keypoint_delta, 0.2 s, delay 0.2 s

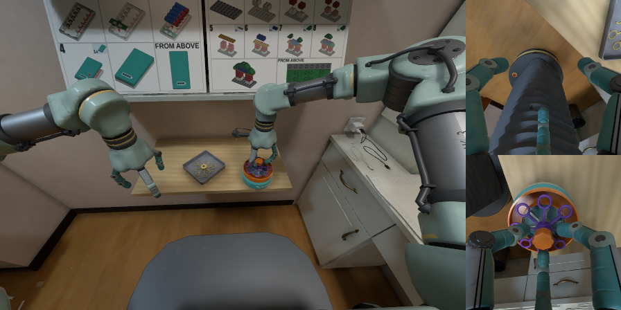R 100 428 410, 1 100 -1, 62 0 78, 41, tips 0 -29 146, 25 14 146, -25 14 146. L -249 376 276, 0 100 0, 31 0 95, 99, tips 0 58 147, 50 -29 147, -50 -29 147. Base. Head -3 44. Camera 536, 0 70 72, 100 0 0

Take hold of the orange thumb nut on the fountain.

R501500501555499484444501515t500500500i499500500m499501500 L500500500501500504499500495t500500500i500500500m500500500 B500500500
